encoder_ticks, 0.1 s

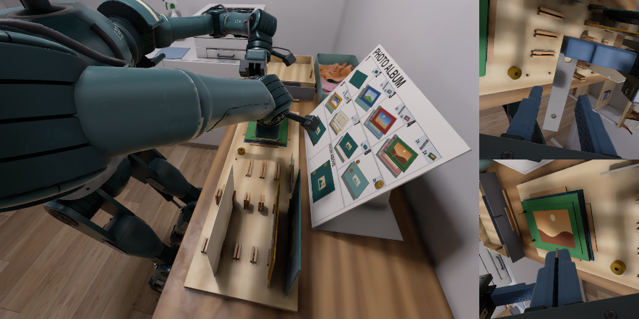R joints 113 19 -121 96 -32 29 40, 455 82 986, 0 71 -71, 1 -70 -71, 2. L joints 77 61 -71 117 -65 64 -129, 403 116 1010, 1 -70 -71, 0 -71 70, 37. Torso joints 361. Base. Camera 476 -388 1316, -15 69 -71, 98 20 -2
3339,2264,673,3143,1679,2374,2504,2,2926,2743,1246,3377,1306,2771,579,37,361,0,0,2048

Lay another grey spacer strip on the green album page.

3338,2264,673,3142,1679,2375,2504,0,2918,2729,1236,3388,1284,2753,597,37,361,0,0,2048
